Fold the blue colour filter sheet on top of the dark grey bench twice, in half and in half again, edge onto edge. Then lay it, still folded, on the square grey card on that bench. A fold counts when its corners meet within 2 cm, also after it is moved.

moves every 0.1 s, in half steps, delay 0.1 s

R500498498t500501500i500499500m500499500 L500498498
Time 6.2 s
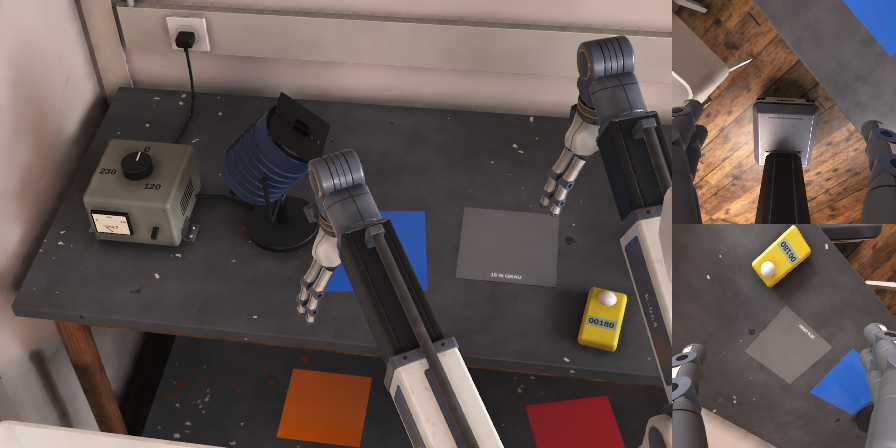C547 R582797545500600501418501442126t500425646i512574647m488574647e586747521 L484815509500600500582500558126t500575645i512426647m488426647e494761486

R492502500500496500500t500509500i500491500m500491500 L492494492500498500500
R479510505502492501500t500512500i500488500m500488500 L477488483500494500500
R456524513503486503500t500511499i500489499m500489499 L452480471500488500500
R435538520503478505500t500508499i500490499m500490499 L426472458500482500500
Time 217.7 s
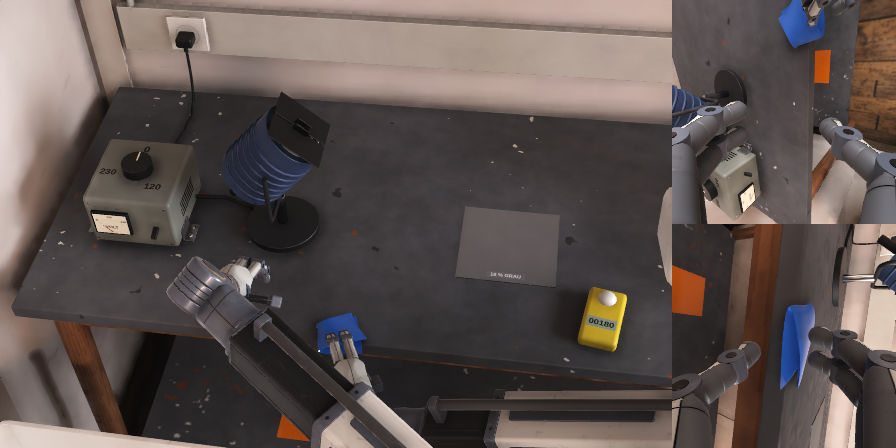C547 R480865515479542588490409541037t500473645i512527646m488527646e515831454 L447822509517581556477559422060t500539646i512462647m488462647e455776458

R498498519t500506499i500495499m500495499
R499498515t500500501i500499501m500499501
R498498509t500503500i500498500m500498500
R499498504t500509498i500493499m500493499
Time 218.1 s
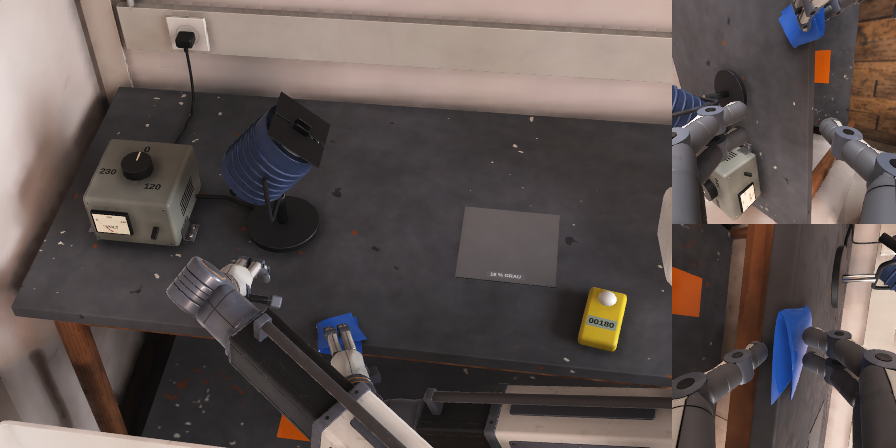C547 R479865519479542588490409541027t500478645i512523646m488523646e514831457 L447822509517581556477559422060t500539646i512462647m488462647e455776458

R500498502t500500501i500500501m500500501
Rt500506499i500494499m500494499
R502498500t500499502i500499501m500499501
Rt500502500i500498500m500498500
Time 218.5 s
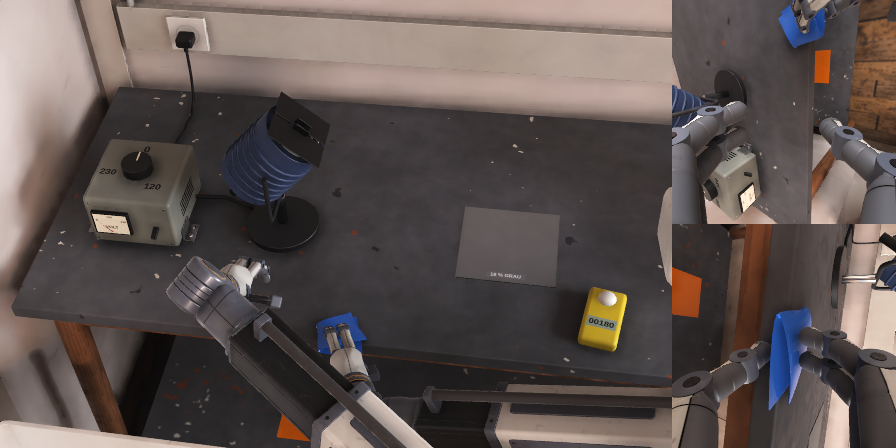C547 R479865519479542588490409541018t500483644i512519646m488519646e514831457 L447822509517581556477559422060t500539646i512462647m488462647e455776458

R502498500t500507497i500494498m500494498
Rt500501500i500499500m500499500
Rt500506499i500495499m500495499
R500498500t500497502i500500501m500500501
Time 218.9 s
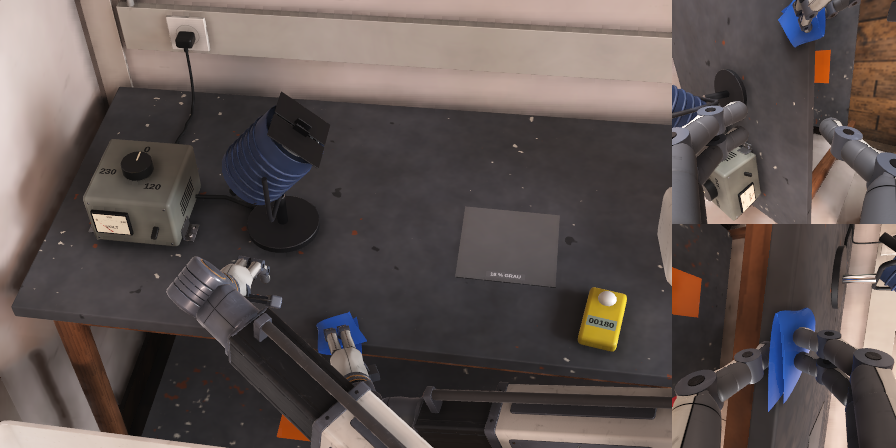C547 R479866520479542588490409541012t500486644i512516645m488516645e514831458 L447822509517581556477559422060t500539646i512462647m488462647e455776458

Rt500503500i500497500m500497500
R502498500t500496501i500501501m500501501
Rt500498501i500502501m500502501
Ri500501501m500501501
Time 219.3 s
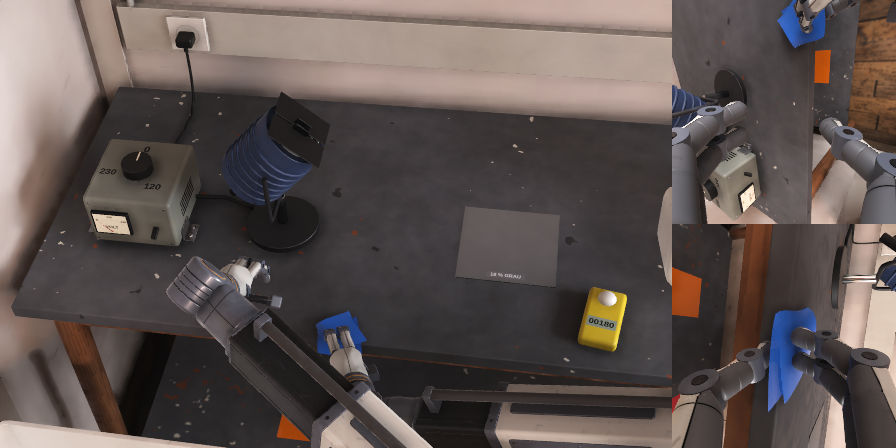C547 R479866520479542588490409541011t500486645i512514646m488514646e514831458 L447822509517581556477559422060t500539646i512462647m488462647e455776458

hold
Rm500499500
hold
hold
R502498500500502502500
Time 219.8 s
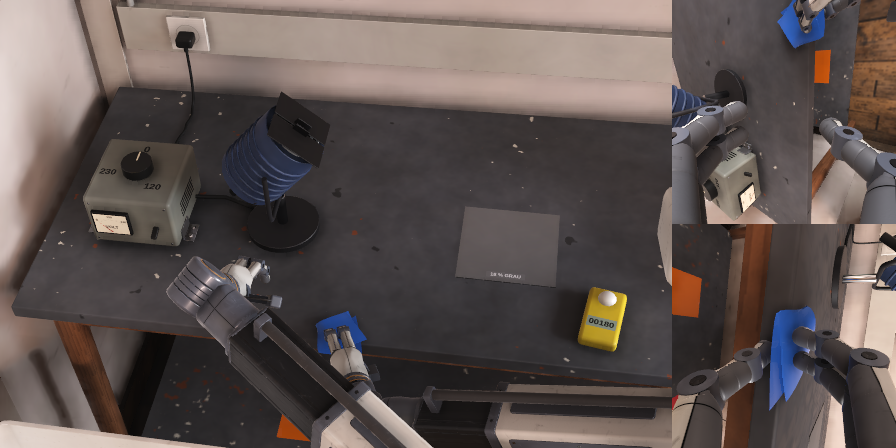C547 R479866520479542588490409541013t500485645i512515647m488515647e514831458 L447822509517581556477559422060t500539646i512462647m488462647e455776458

R501498498502502501500
R501498496506504501500
R501498494509506502500
R501500494509508502500
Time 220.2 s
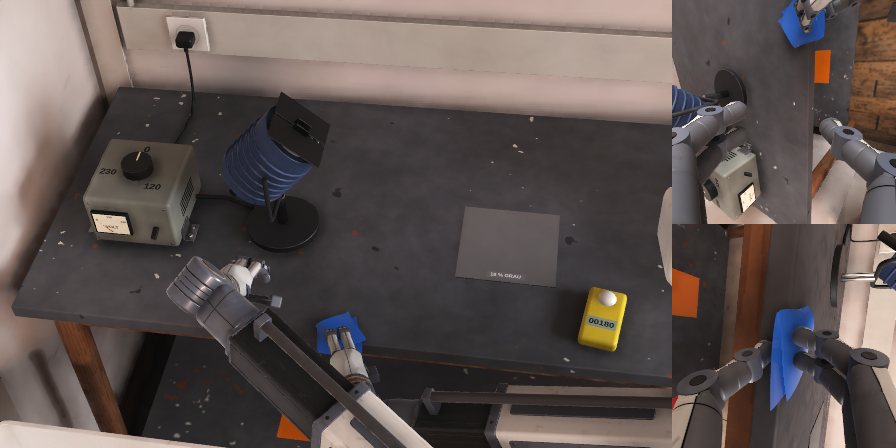C547 R479866519481540590492408539013t500485645i512515647m488515647e513833456 L447822509517581556477559422060t500539646i512462647m488462647e455776458

R501500494509508502500
R501500496509508502500
R501498496511508501500
R501500496511508501500
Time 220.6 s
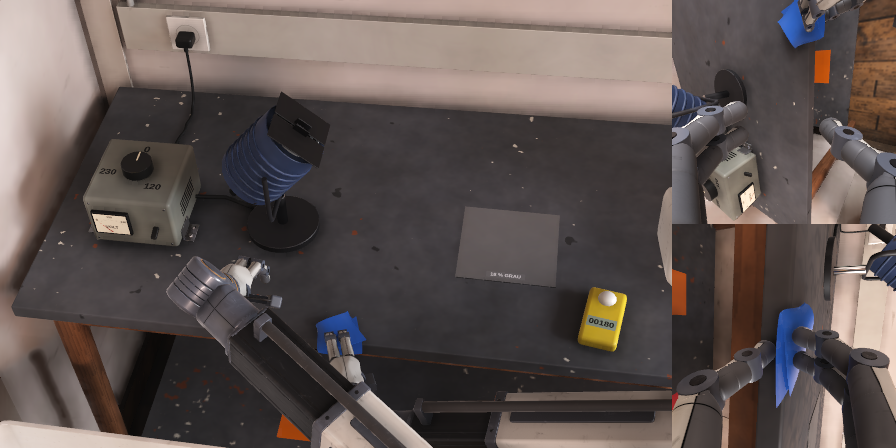C547 R479866518485534593495406533013t500485645i512515647m488515647e510836454 L447822509517581556477559422060t500539646i512462647m488462647e455776458

R501500496509506502500
R501500496506504501500
R501498498504504499500
R501498498502502500500
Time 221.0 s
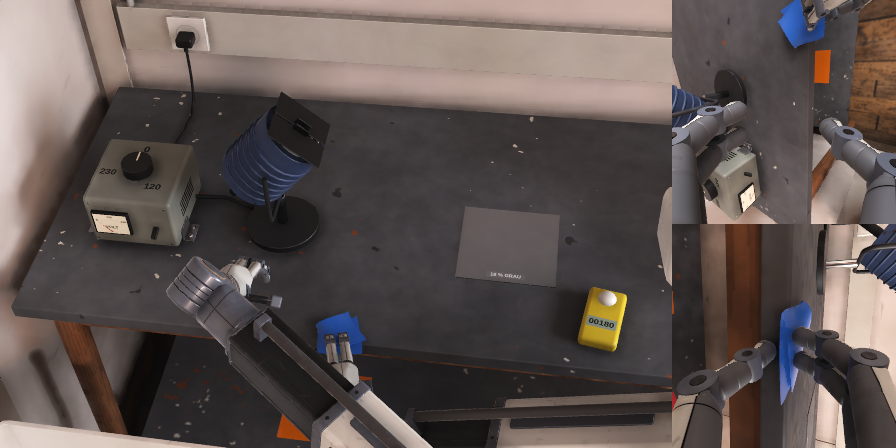C547 R478866518489528595497404528013t500485645i512515647m488515647e508839453 L447822509517581556477559422060t500539646i512462647m488462647e455776458

hold
hold
hold
R500496500t500505500i500495500m500495500
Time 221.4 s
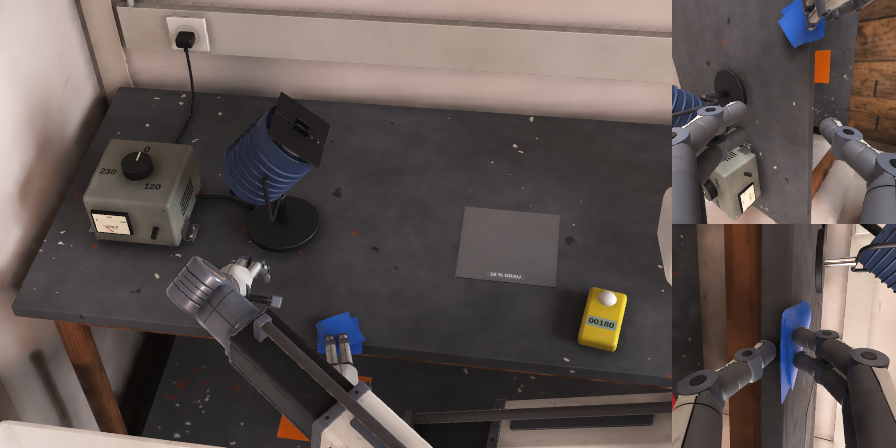C547 R479866518489528595497404528013t500485645i512515647m488515647e508839453 L447822509517581556477559422060t500539646i512462647m488462647e455776458

hold
R502496501t500505500i500494500m500495500
R502494501498500500500t500505500i500494500m500494500
Rt500505500i500494500m500495500
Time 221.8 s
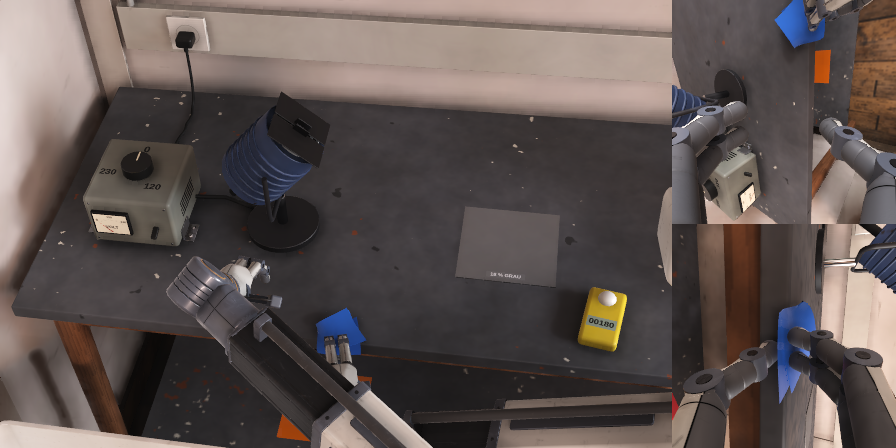C547 R478866518489528595497404528003t500490645i512510647m488510647e508839453 L447822509517581556477559422060t500539646i512462647m488462647e455776458

R500494500498500500500t500505500i500494500m500494500
R500496502t500502499i500492499m500493499
R500494502498500500500m500491499
Rt500507497i500494497m500494497
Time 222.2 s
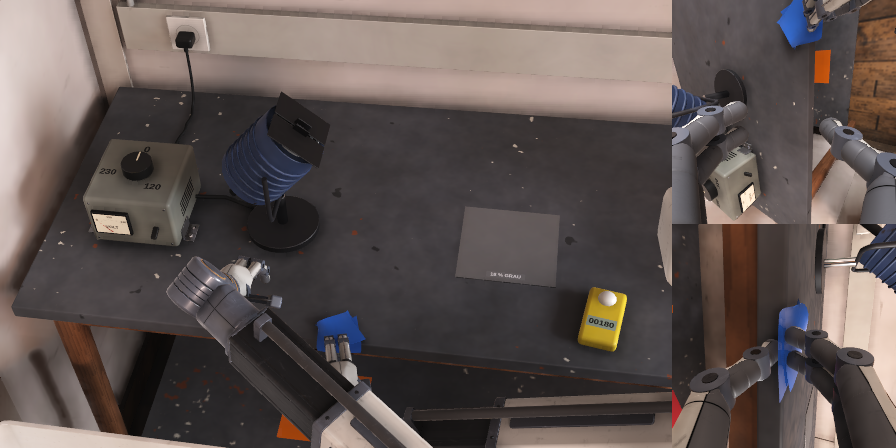C547 R478865518489529595497404529001t500489647i512507649m488508649e508838453 L447822509517581556477559422060t500539646i512462647m488462647e455776458

R502496500498500499500t500510496i500493496m500494496
R502496501
R502496501498500500500
Rt500509497
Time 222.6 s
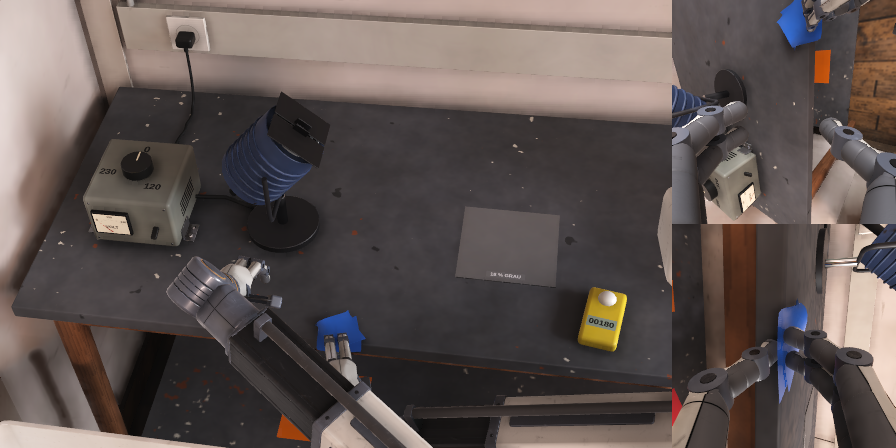C547 R478865518490530595497405530001t500490646i512508648m488508648e508837454 L447822509517581556477559422060t500539646i512462647m488462647e455776458

R502496500
R500494500498500500500
R500492500496500499500
R502486500494500499500
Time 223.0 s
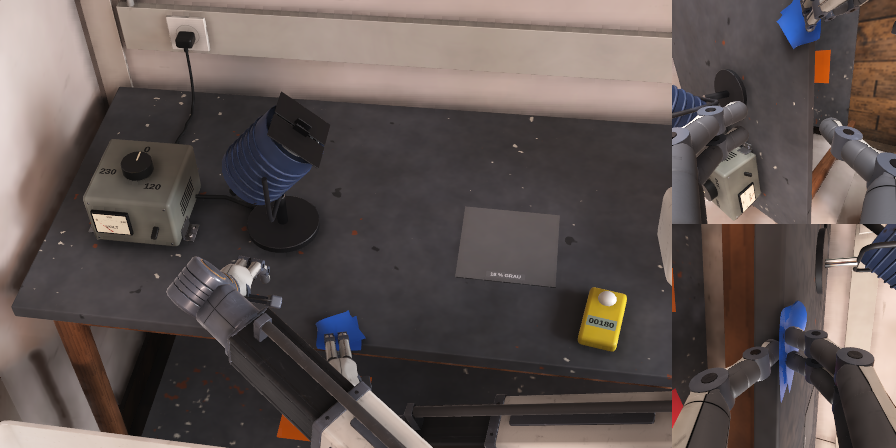C547 R478864518489531594497405531000t500490647i512508648m488508648e508835454 L447822509517581556477559422060t500539646i512462647m488462647e455776458

R502480500491500498500
R502478501487500499500
R500478502485500499500
R502478501485500499500
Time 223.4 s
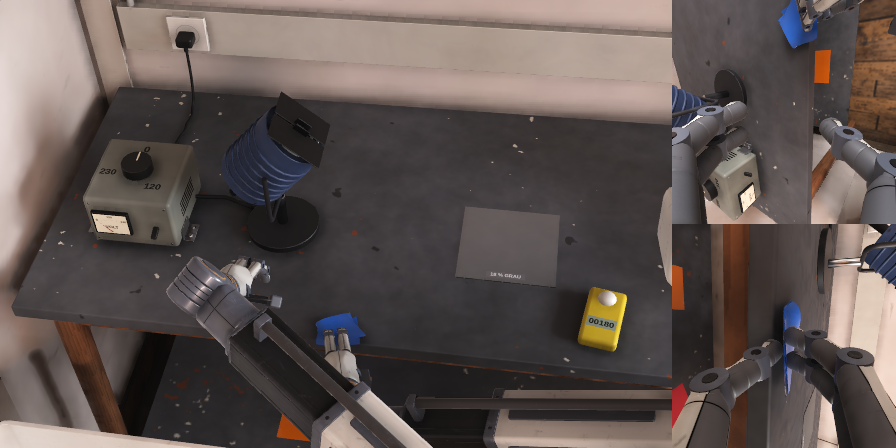C547 R478861519490538592496408538000t500491647i512508648m488508648e508829456 L447822509517581556477559422060t500539646i512462647m488462647e455776458

R500478500487500497500
R502484500489500499500
R500490500494500499500
R502494500
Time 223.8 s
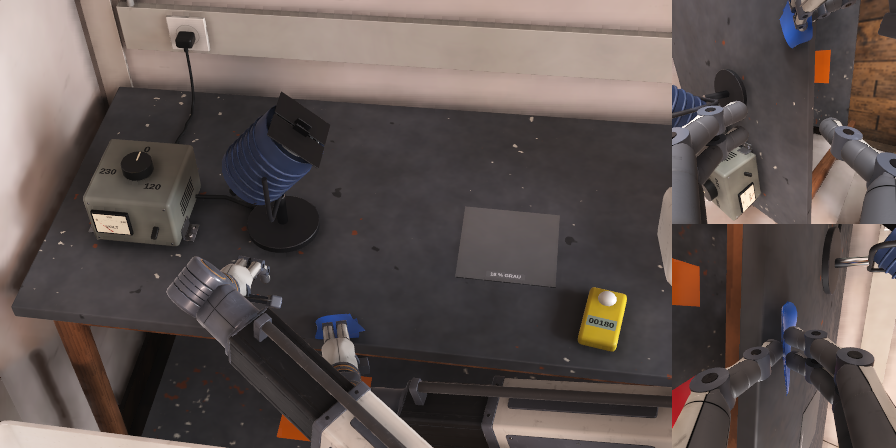C547 R478858519490546588495411546000t500491647i512508648m488508648e508823457 L447822509517581556477559422060t500539646i512462647m488462647e455776458

hold
hold
hold
hold
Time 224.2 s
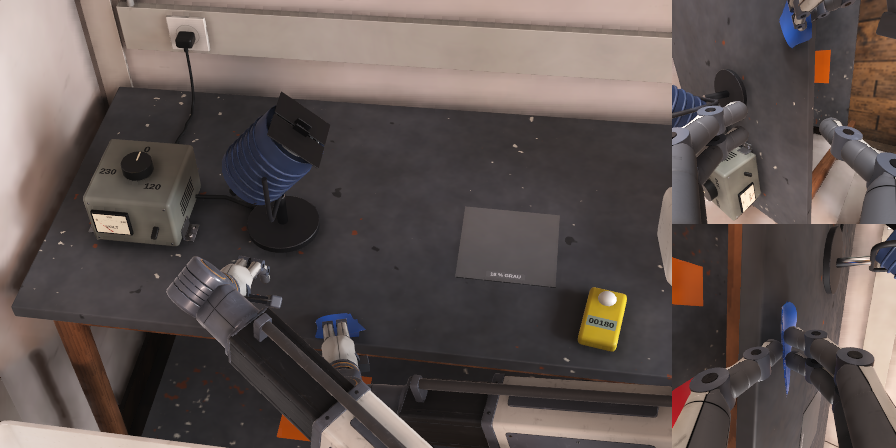C547 R478858519490547588495412546000t500491647i512508648m488508648e508823457 L447822509517581556477559422060t500539646i512462647m488462647e455776458

hold
R502498501
hold
hold
hold
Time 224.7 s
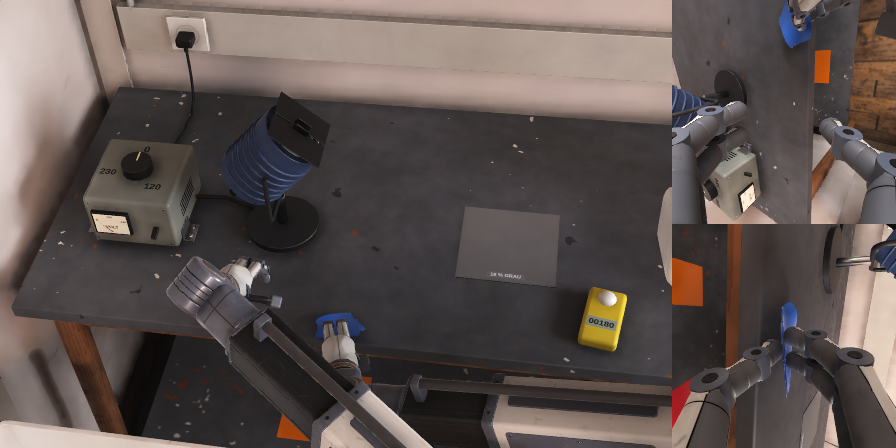C547 R478858519490547588495411546000t500491647i512508648m488508648e508823458 L447822509517581556477559422060t500539646i512462647m488462647e455776458

hold
R502496500498498500500
R502496500498494500500
R504494501500488500500
R504494501500480500500
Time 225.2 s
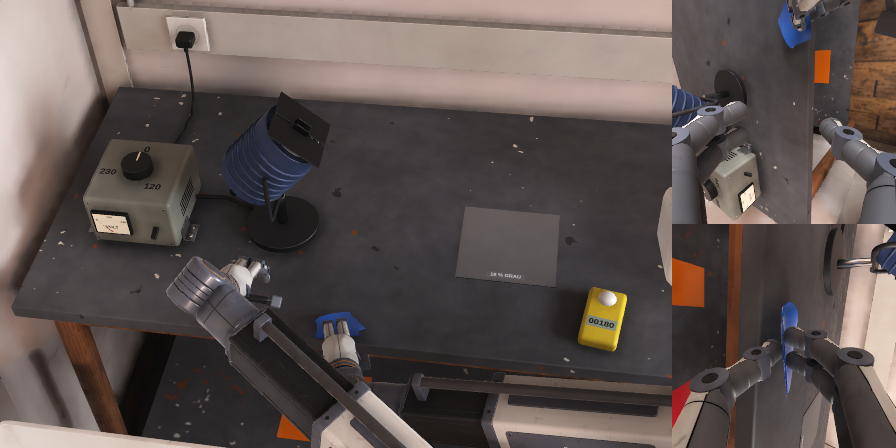C547 R478858519488547587494412547000t500491647i512508648m488508648e510822458 L447822509517581556477559422060t500539646i512462647m488462647e455776458

R505492503498474500500 L504498499
R505492505496470499500 L504498501
R505492505496466499500 L507498502500498500500
R505494505496464499500 L507496502t500501500
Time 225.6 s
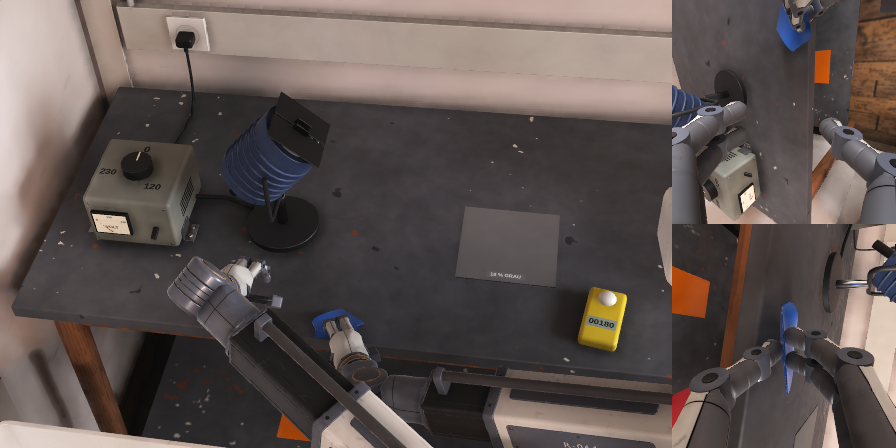C547 R479857520472549583484413546000t500491647i512508648m488508648e520820461 L447822510517581556477559422060t500539646i512462647m488462647e455776458

R505494505498464499500 L507496504500498498500
R506494507498464499500 L507496504500498498500i500499500m500499500
R506496507498464499500 L508498506500496498500
R508496506496464499500 L508498506500496498500t500501500
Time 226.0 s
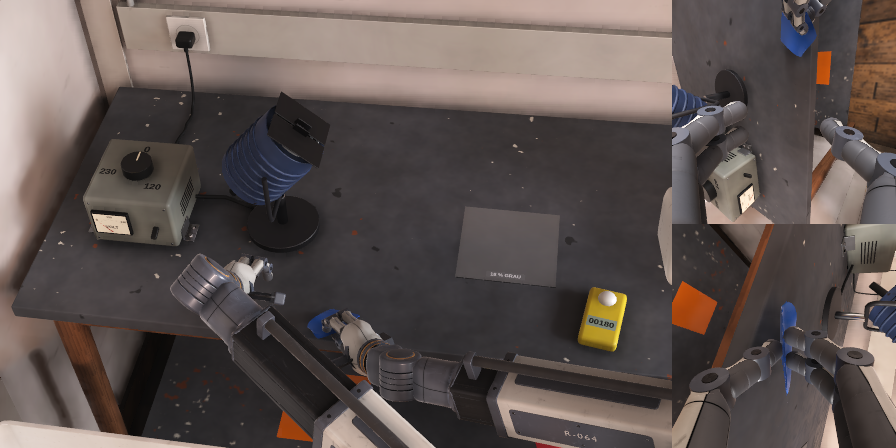C547 R479856521453551572472414542000t500491647i512508648m488508648e531818467 L448822510517581556479559422061t500540646i512462647m488462647e457776459

R508496508498464499500 L510498508501494496500i500499500m500499500
R511496510498464499500 L510498508501494496500t500502500i500498500m500498500
R511496510500466500500 L511500510499494496500t500501500
R513494509500470500500 L511500510499494496500i500499500m500499500
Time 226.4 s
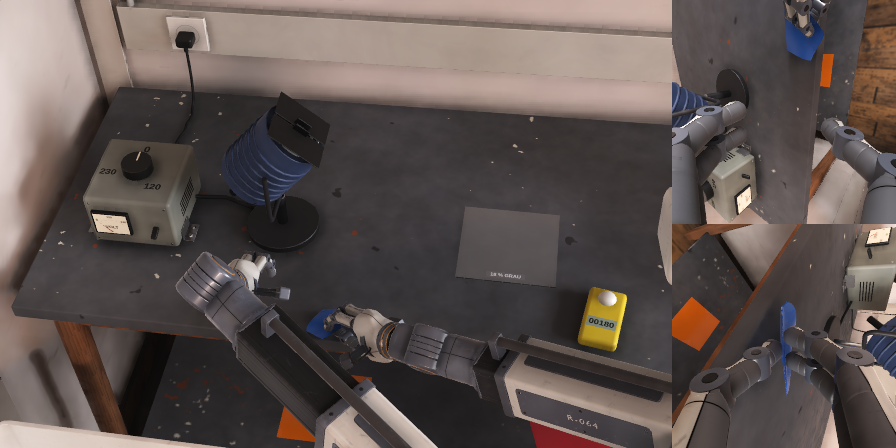C547 R480856523437553557461415536000t500491647i512508648m488508648e540817475 L450822512517581557484559421063t500541646i512460647m488460647e458776460

R513496509500470500500 L511500512501492496500t500501500i500499500m500499500
R513496511500466500500 L514498513501490494500
R515496513500462500500 L516500515501490494500t500502500i500499500m500499500
R518494516500462500500 L516500517502488493500t500501500
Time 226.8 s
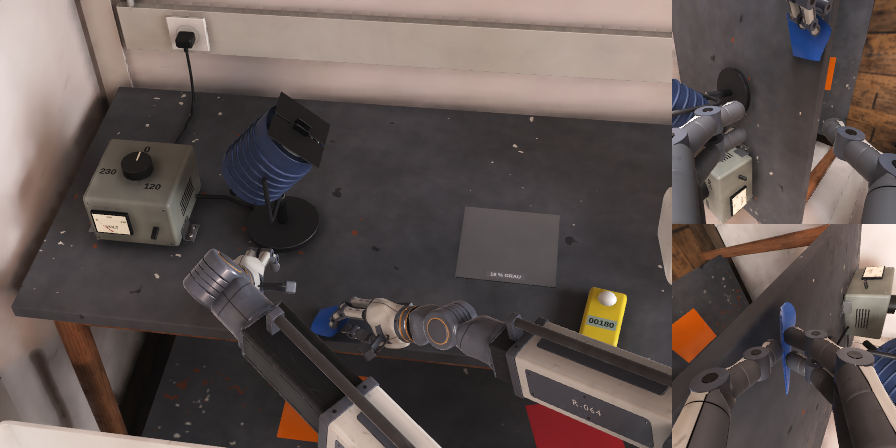C547 R483856525426553542454415526000t500491647i512508648m488508648e547817484 L452822515517580557491559420065t500542645i512460647m488460647e460777462

R523494519500464502500 L521502519502486491500t500502500i500498500m500498500
R529496524500464502500 L527504524501484489500t500501500i500499500m500499500
R538496530500464502500 L536508528502480485500t500502500i500497500m500497500
R546496536500464502500 L541510533504476483500t500501500i500499500m500499500
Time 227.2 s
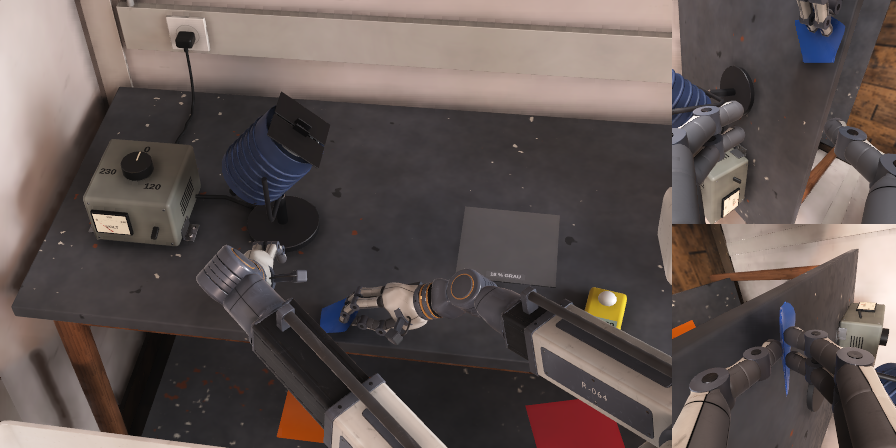C547 R488856530418553522449415514000t500491647i512508648m488508648e554817498 L457824520516578560503560420067t500543645i512458647m488458647e465779465

R554496542500464502500 L548510538503476481500t500503500i500497500m500497500
R559496547500466502500 L553512539503474481500t500501500i500499500m500499500
R563496548500472502500 L557512540505472480500t500503500i500497500m500497500
R563498548500476502500 L559514539505472478500t500501500i500499500m500499500
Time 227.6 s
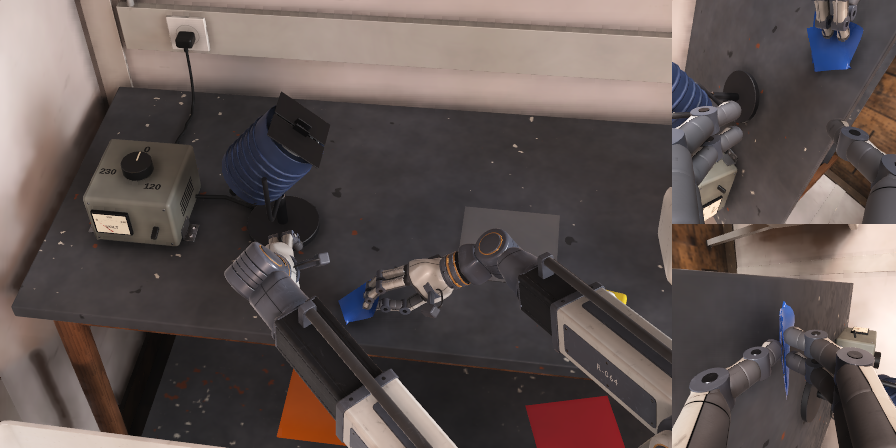C547 R499855538414552501448414501000t500491647i512508648m488508648e564818517 L467827528515575565526560425071t500545645i512456647m488456647e474784469

R563498548500478502500 L559514539505474478500t500503500i500497500m500497500
R564498550500480500500 L558514541505474478500t500501500i500499500m500499500
R563498548500484500500 L557512540505474478500t500503500i500497500m500497500
R563498548500486500500 L559514539505476478500t500501500i500499500m500499500
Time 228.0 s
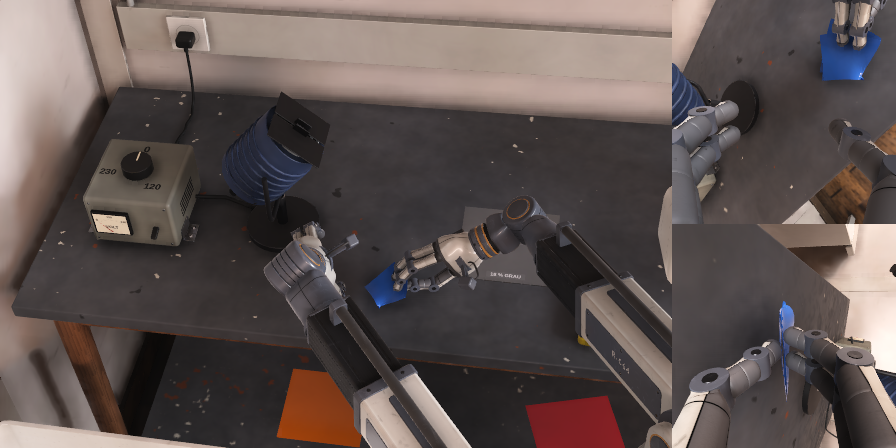C547 R513855548415551489449414493000t500491647i512508648m488508648e573819533 L479830537513570570549556434075t500547646i512454647m488454647e485788473

R563496548499488502500 L561514539505476478500t500503500i500497500m500497500
R565496548499490502500 L561514539504476476500t500501500i500499500m500499500
R567498545500492500500 L559514537504476476500t500503500i500497500m500497500
R566498541500494500500 L559514537505476478500t500501500i500499500m500499500
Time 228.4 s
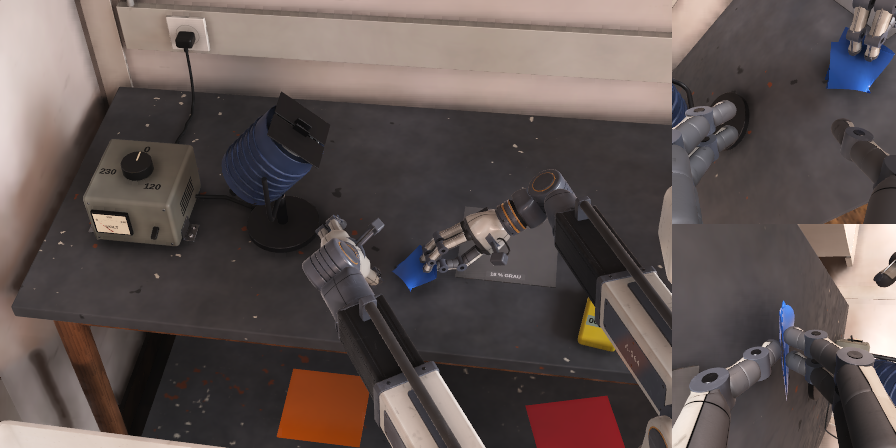C547 R526855558415550481451413490000t500491647i512508648m488508648e584820546 L491833546512566574568549446080t500549646i512452647m488452647e495793478

R568496541500496500500 L560516537505476478500t500503500i500497500m500497500
R569496539500496500500 L562516536505478478500t500501500i500499500m500499500
R571496536 L562516534507478478500t500503500i500497500m500497500
R572498532 L562518534507480478500t500500499i500499500m500499500
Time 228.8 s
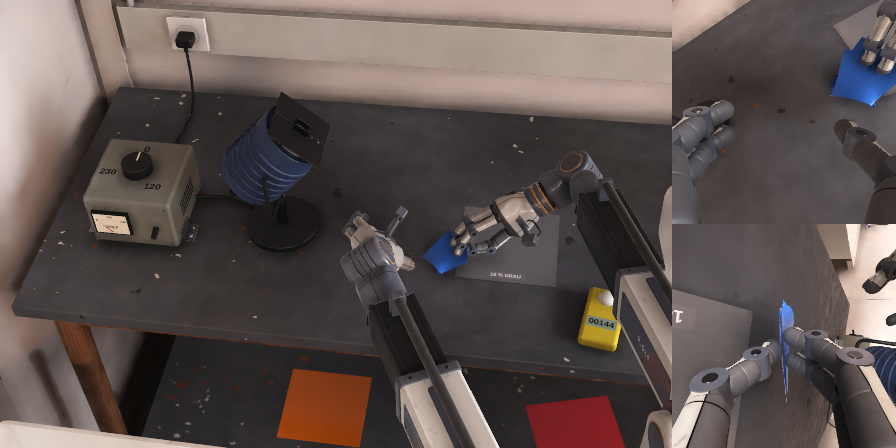C547 R540855567416550479452413488000t500491647i512508648m488508648e595820556 L503837554509562578583538460084t500552646i512450647m488450647e507799483

R575498527 L561518532505482478500t500502500i500497500m500497500
R574500523 L561520528503484481500
R568500518 L557520523504486484500
R561500512 L550518519505488488500
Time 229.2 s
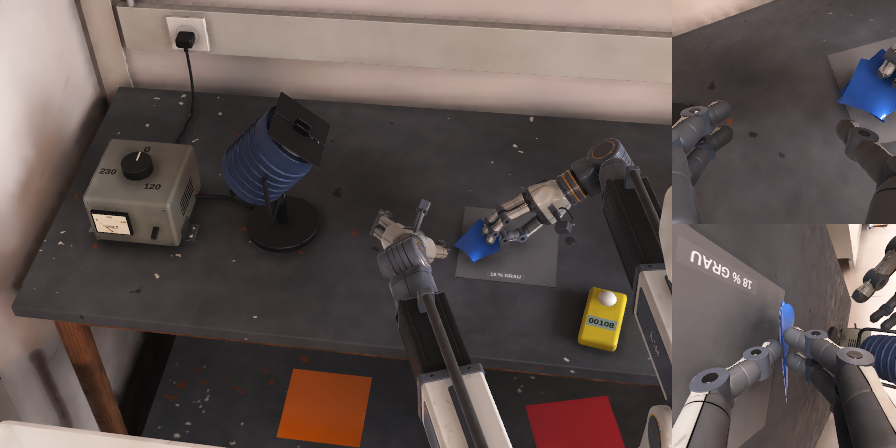C547 R556856573416550479452413488000t500491647i512508648m488508648e608821561 L516842561508558581592526472089t500554645i512448647m488448647e518804487

R551498508 L541516515504490491500
R542498504 L533512510502494493500
R529498501 L522508505501496496500
R518498500 L515504502
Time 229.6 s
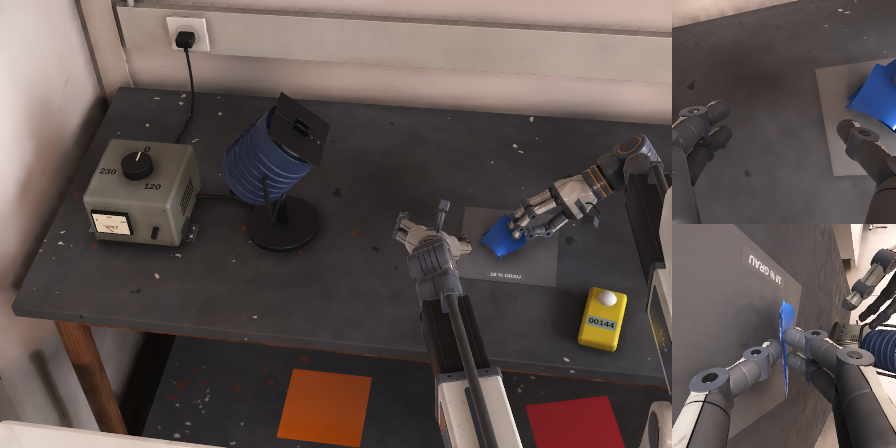C547 R566856575416550479452413488000t500491647i512508648m488508648e616821562 L524845565506556583595521479089t500554646i512447647m488447647e524808489

R510498498
hold
L499498496
hold
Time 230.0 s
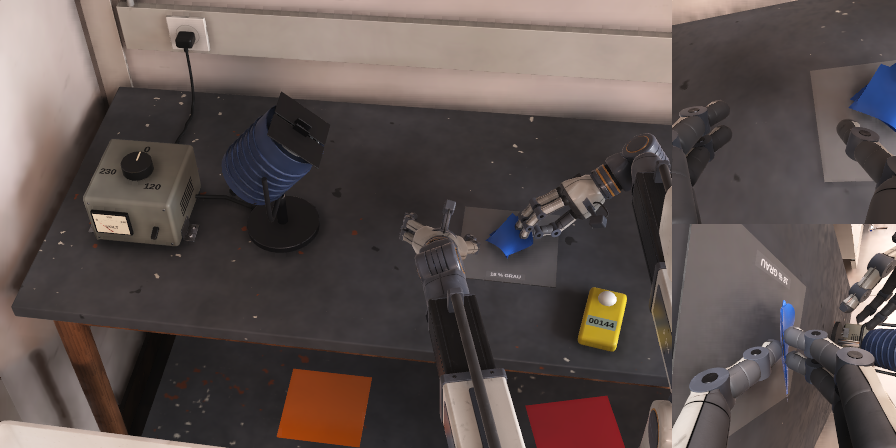C547 R568856575416550479451413488000t500491647i512508648m488508648e617821562 L525846565506556583596521479089t500554646i512447647m488447647e525808489

hold
hold
L500496498
R497496497
L499496496
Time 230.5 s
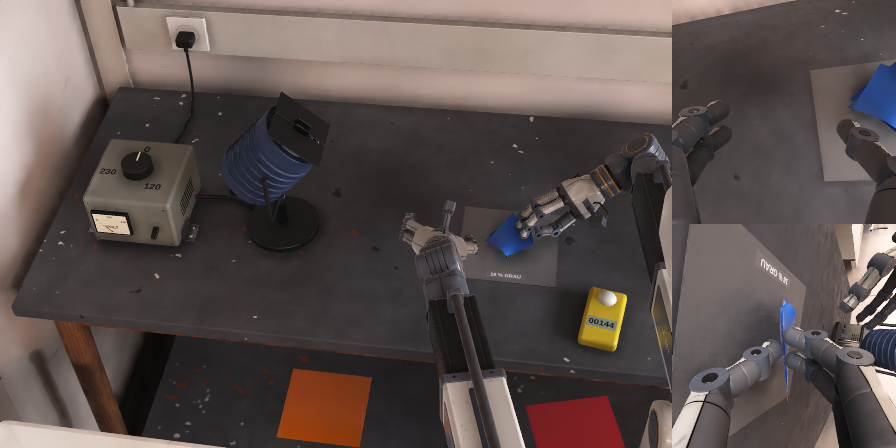C547 R567856575416550479451413488000t500491647i512508648m488508648e616821562 L525846565506556583596521479089t500554646i512447647m488447647e525808489

hold
R500496498
hold
hold
L506498501
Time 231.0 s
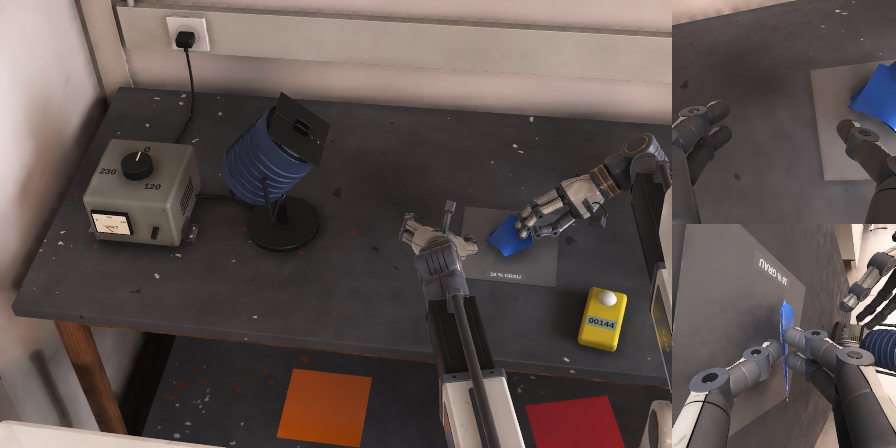C547 R567856575416550479451413488000t500491647i512508648m488508648e616821562 L525846565506556583596521479089t500554646i512447647m488447647e525808489

R500498498 L513500501
R501500498502500500500 L525502502500502500500
R501500498501500498500 L536504504500504498500
R501500498 L541506506500506498500
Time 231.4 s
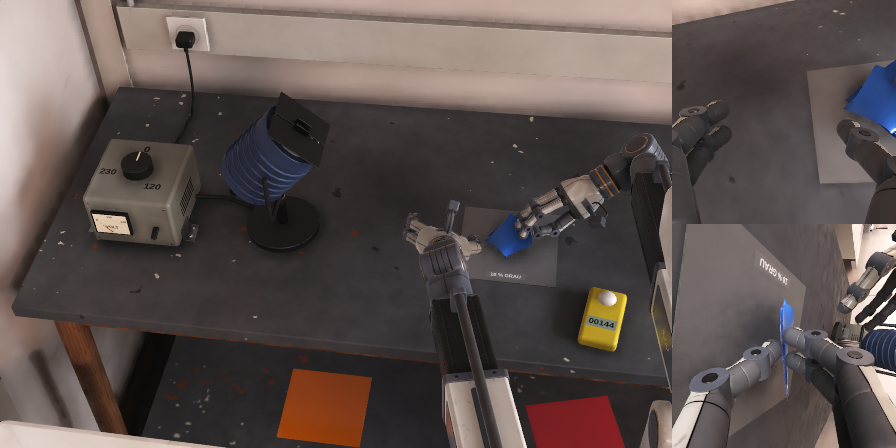C547 R567856575416550479451414488000t500491647i512508648m488508648e616821562 L529847566506556583595521478089t500554646i512447647m488447647e528809490

R500498498501500498500 L541508506500506500500
R500500498501500498500 L543510506500506500500
R501500498501500496500 L542512504500506500500
R502500500501500496500 L538514503502506500500
